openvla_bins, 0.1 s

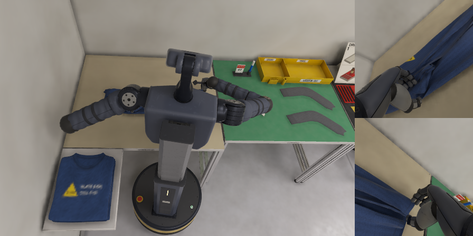R 173 -185 1687, -9 56 82, -3 -83 56, 35, tips 15 22 124, 21 72 125, 4 72 126, -13 72 122, -28 74 109. L -281 -64 1581, -8 59 80, 4 80 -59, 36, tips 15 -21 124, 21 -73 125, 4 -72 125, -13 -73 122, -28 -75 109. Base. Camera 1338, 9 -56 -82

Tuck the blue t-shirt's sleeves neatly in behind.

128 128 128 128 128 128 94 128 128 128 128 128 128 128 128 128 128 128 128 128 128 128 128 131 131 131 127 129 96 128 128 128 128 128 128 128 128 128 128 128 128 128 128 128 128 128 128
